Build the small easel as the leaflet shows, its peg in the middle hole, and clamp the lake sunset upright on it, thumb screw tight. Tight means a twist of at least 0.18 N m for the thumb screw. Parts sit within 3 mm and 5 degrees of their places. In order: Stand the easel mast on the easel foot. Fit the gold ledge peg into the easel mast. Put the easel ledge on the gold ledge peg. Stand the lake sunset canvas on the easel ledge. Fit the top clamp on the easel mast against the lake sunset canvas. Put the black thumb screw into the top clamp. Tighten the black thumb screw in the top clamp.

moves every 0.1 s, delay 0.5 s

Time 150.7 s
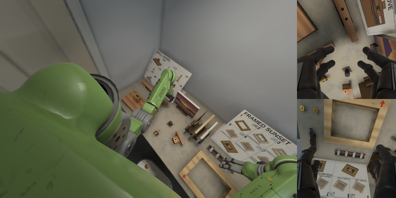C556 R606661251500600499425501566126t518426647i518574647m482574647r482426647e547625210 L531683377504600501597496525060t518541647i518465647m482465647r482535647e490628307 E542555

L498510503502497500500
hold
hold
L500499499
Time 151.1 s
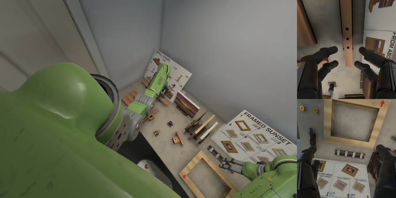C556 R606661251500600499425501566126t518426647i518574647m482574647r482426647e547625210 L526691396501600499582500557038t518531645i518477645m482477645r482523645e493621325 E542555

L500501499
L500510499
L501519498
L501522497
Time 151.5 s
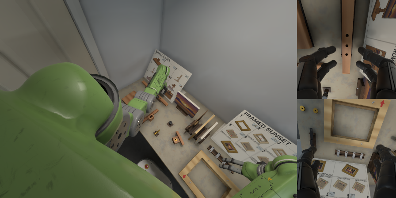C556 R606661251500600499425501566126t518426647i518574647m482574647r482426647e547625210 L525695398500600500579500561048t518532647i518469647m482469647r482531647e494619328 E542555

L502519497
L501515498
L499512499
L499509499
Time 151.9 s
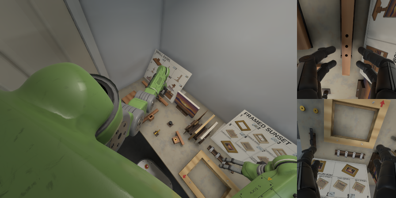C556 R606661251500600499425501566126t518426647i518574647m482574647r482426647e547625210 L525698398500600500579500561048t518532647i518469647m482469647r482532647e494619329 E542555

L500506499
L500503498
hold
hold
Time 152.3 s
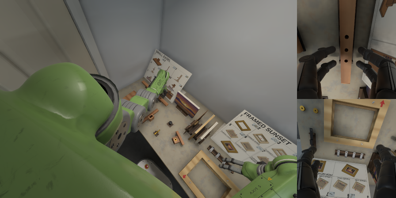C556 R606661251500600499425501566126t518426647i518574647m482574647r482426647e547625210 L526706398500600500579500561048t518532647i518469647m482469647r482532647e495618330 E542555

Lt500497500i500503500m500503500r500497500
Lt500495500i500505500m500505500r500495500
Lt500495500i500505500m500505500r500495500
Lt500495500i500505500m500505500r500495500
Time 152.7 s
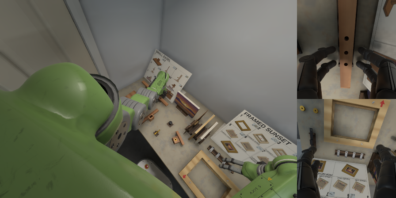C556 R606661251500600499425501566126t518426647i518574647m482574647r482426647e547625210 L526709398500600500579500561048t518532647i518469647m482469647r482532647e496617332 E542555

Lt500495500i500505500m500505500r500495500
Lt500495500i500505500m500505500r500495500
Lt500495500i500505500m500505500r500495500
Lt500495500i500505500m500505500r500495500
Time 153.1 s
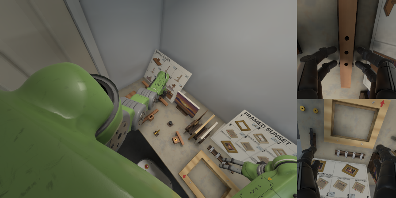C556 R606661251500600499425501566126t518426647i518574647m482574647r482426647e547625210 L526708398500600500579500561041t518529647i518472647m482472647r482529647e496618332 E542555

Lt500495500i500505500m500505500r500495500
Lt500499500i500501500m500501500r500499500
Lt500489496i500516494m500516494r500484494
Lt500479490i500530485m500530485r500470485
